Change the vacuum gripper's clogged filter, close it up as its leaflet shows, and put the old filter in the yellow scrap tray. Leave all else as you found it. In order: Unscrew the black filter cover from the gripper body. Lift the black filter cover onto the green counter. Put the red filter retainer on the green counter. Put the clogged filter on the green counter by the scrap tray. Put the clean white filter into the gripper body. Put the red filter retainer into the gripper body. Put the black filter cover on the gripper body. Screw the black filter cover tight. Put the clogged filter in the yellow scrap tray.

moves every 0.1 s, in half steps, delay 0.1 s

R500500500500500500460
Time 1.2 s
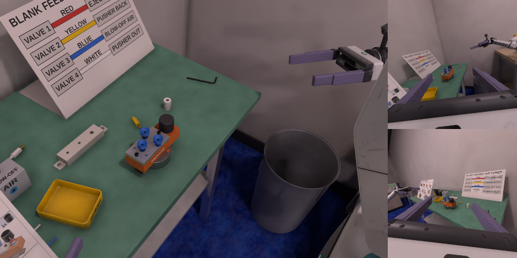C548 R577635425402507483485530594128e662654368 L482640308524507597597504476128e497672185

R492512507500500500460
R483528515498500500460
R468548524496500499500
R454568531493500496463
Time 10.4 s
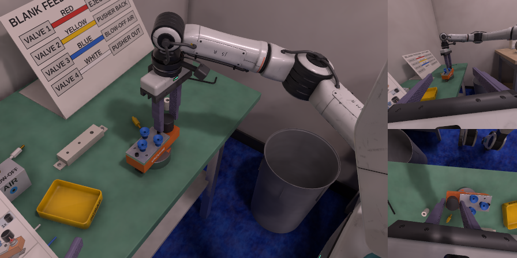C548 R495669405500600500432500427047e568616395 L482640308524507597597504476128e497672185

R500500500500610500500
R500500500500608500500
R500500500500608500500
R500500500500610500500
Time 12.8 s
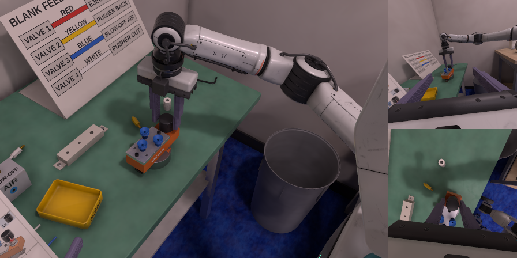C548 R495669406500600500592500461047e568618395 L482640308524507597597504476128e497672185

hold
hold
R500500500500492500500
R500500500500452500494
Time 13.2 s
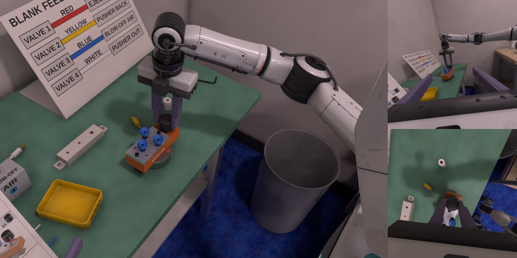C548 R495669405500600500593500463037e568618395 L482640308524507597597504476128e497672185

R500500500500412500500
R500500500500394500500
R500500500500390500500
R500500500500390500500
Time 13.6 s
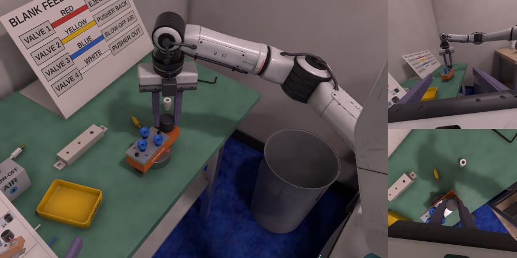C548 R495669405500600500593500536037e568618395 L482640308524507597597504476128e497672185

R500500500500390500500
R500500500500390500500
R500500500500392500500
R500500500500392500500
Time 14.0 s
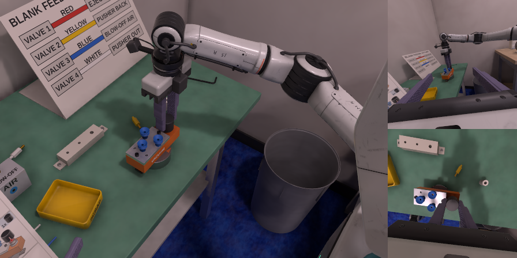C548 R495669405500600500536500593037e568617395 L482640308524507597597504476128e497672185

R500500502502390500500
R500500502502390500500
R500500502500390500500
R500500502500390500500
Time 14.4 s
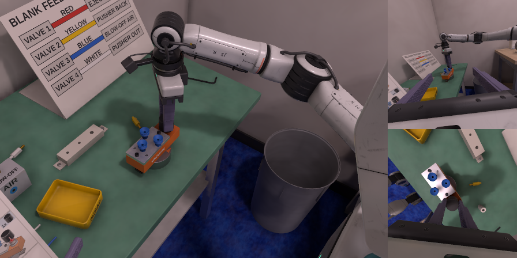C548 R495669405500600500465500594037e568617395 L482640308524507597597504476128e497672185

R500500502502390502500
R500500502500390502500
R500500502500390500500
R500500502502390502500
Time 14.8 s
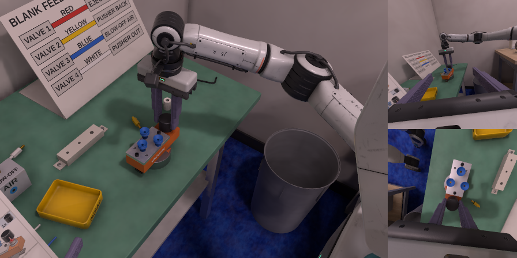C548 R495669405500600500404500526037e568616395 L482640308524507597597504476128e497672185

R500500502500392502500
R500500502500392500500
R500500502502390502500
R500500502500390502500
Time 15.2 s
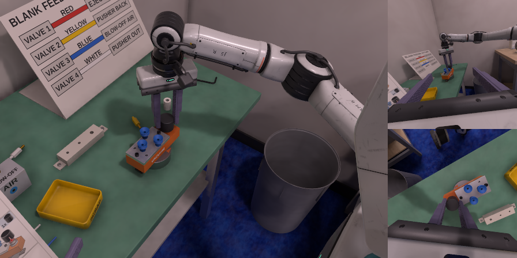C548 R495669405500600500416500446037e568616395 L482640308524507597597504476128e497672185

R500500502500398500510
R500500502500436502500
R500500502500478502500
hold
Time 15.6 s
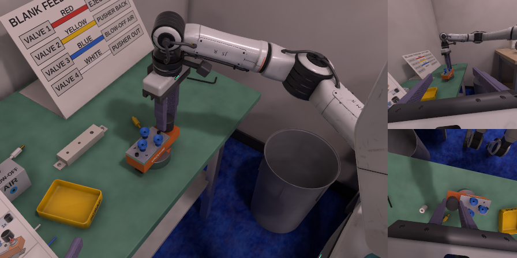C548 R496668405500600500451500413037e569616395 L482640308524507597597504476128e497672185

hold
R498500500
hold
hold
hold
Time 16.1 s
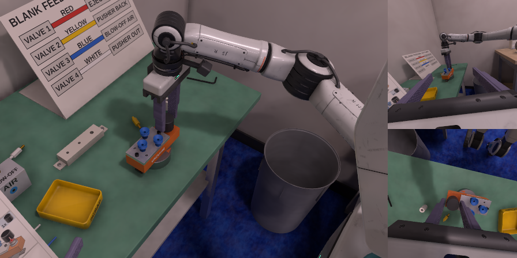C548 R495668406500600500451500413047e569616395 L482640308524507597597504476128e497672185

R500500500500546500500
R500500500500592500500
R500500500500608500500
R500500500498610500500
